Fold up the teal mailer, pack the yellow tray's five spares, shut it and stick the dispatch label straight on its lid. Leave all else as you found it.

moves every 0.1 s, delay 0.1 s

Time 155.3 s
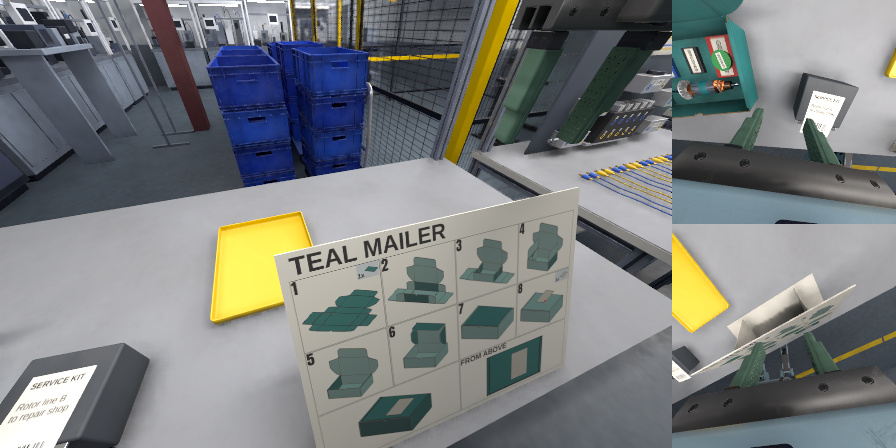C541 R550521305500600500600500500055e608502268 L385560261499600501598501518056e357527191 E500541

Le500500500
L500500500
hold
hold
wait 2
L501500501
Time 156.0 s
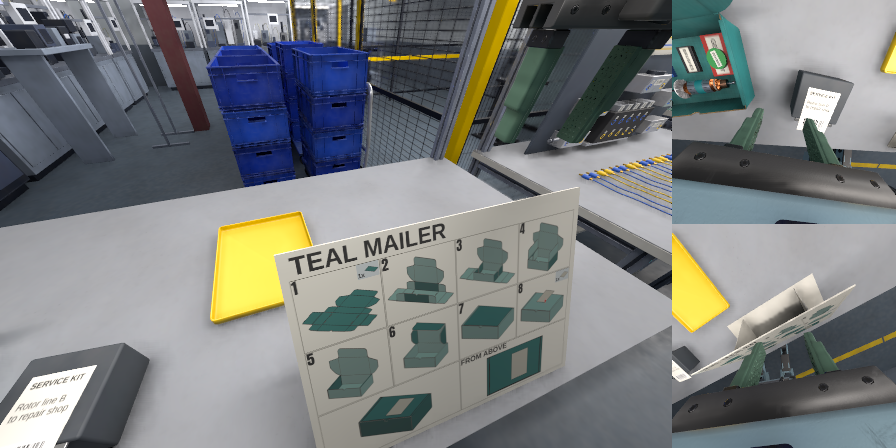C541 R550521305500600500600500500055e608502268 L386559261500600501598500518056e357526192 E500541

hold
hold
hold
B499501500
B497504501
B494508502
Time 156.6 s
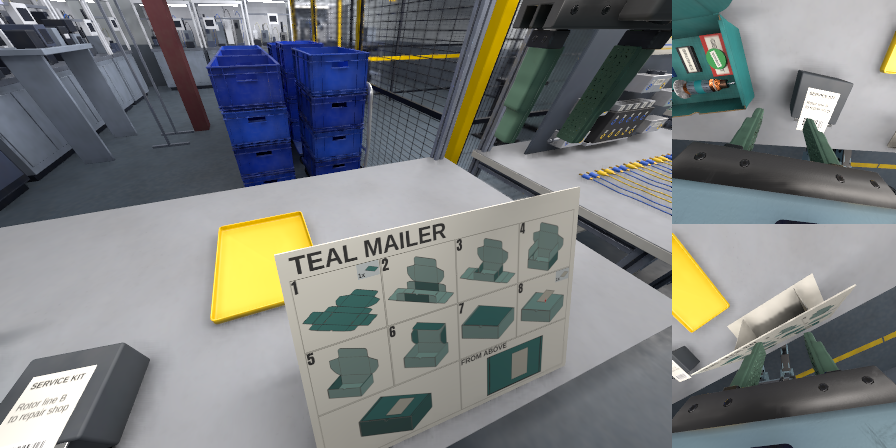C541 R550521305500600500600500501055e608502268 L386559261500600501598500518056e357526192 E500541

B490512503
B486516503
B483520504
B480524505
B477527506
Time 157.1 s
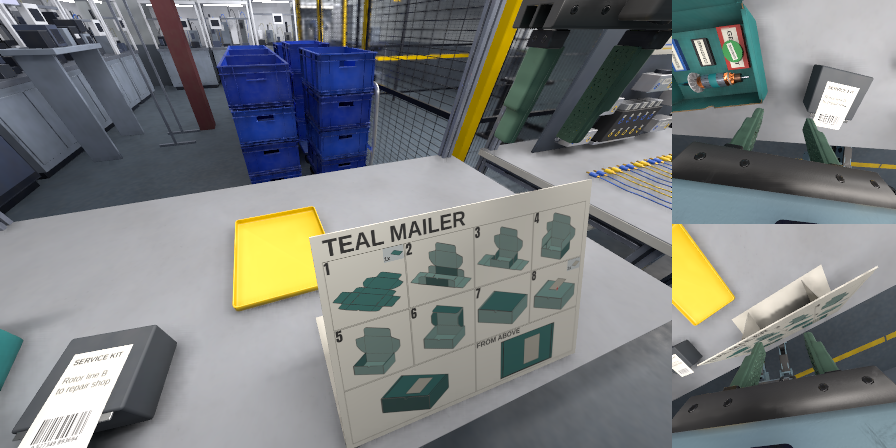C541 R550521305500600500600500501055e608502268 L386559261500600501598500518056e357526192 E500541

B475530506
B473532507
B472534507
B470535508
B469537508
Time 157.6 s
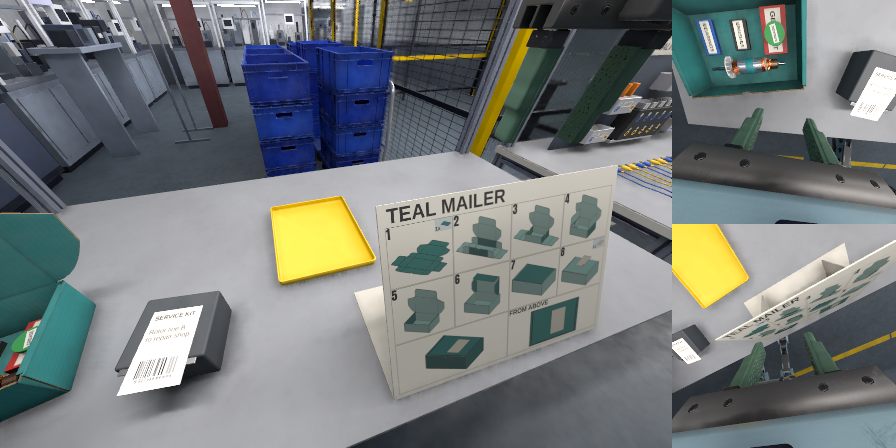C541 R550521305500600500600500501055e608502268 L386559261500600501598500518056e357526192 E500541

B468537508
B468538508
B469537508
B470536508
B471535507
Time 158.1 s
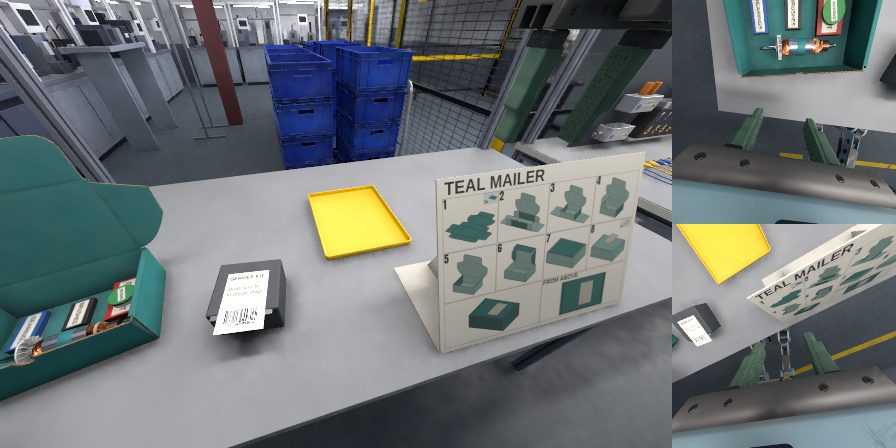C541 R551521305500600500600500500055e610502270 L386560261500600501598500518056e359526195 E500541

B472534507
B473532507
B475529506
B478526505
B481522505
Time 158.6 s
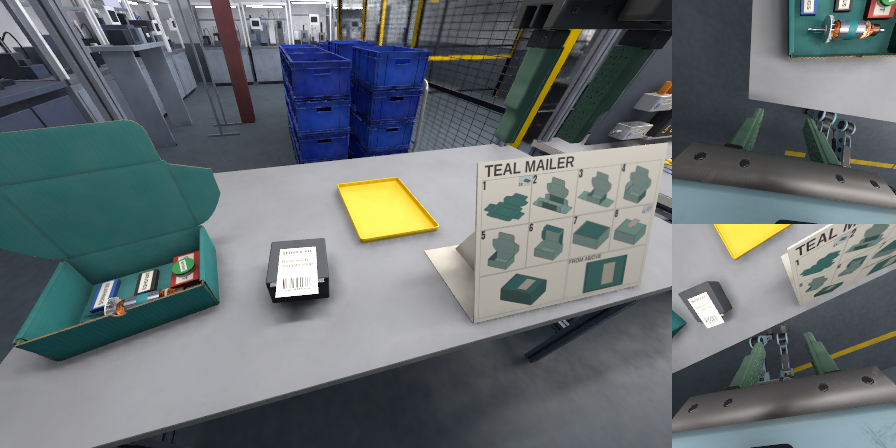C541 R551521305500600500600500500055e610502269 L386560261500600501598500518056e359526194 E500541

B484519504
B487515503
B491511503
B494507502
B498504501
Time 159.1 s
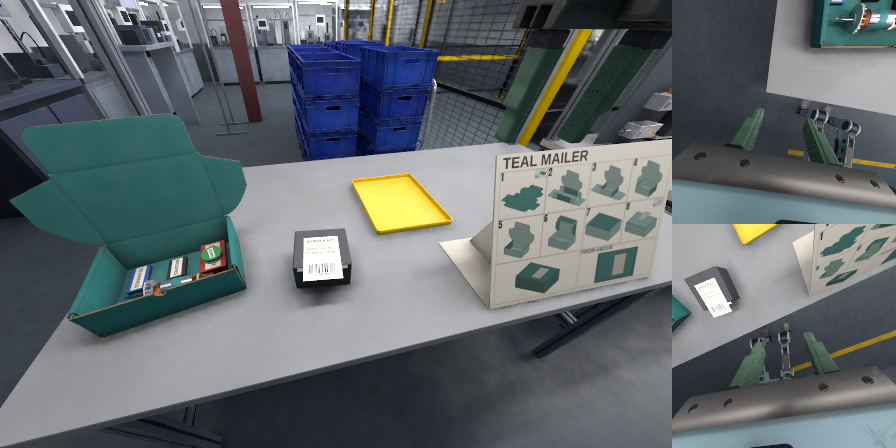C541 R551521305500600500600500500055e609502269 L386560261500600501598500518056e358526193 E500541

B500504505
B502509515
B502516528
B503523539
B503528547
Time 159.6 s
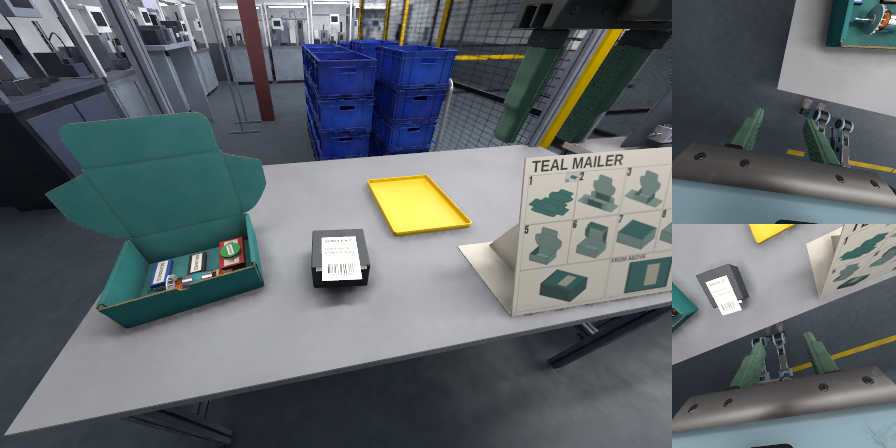C541 R550521305500600500600500501055e610502266 L386559261500600501598500518056e358526194 E500541

B503531553
B503533556
B503534557
B504533556
B504530552
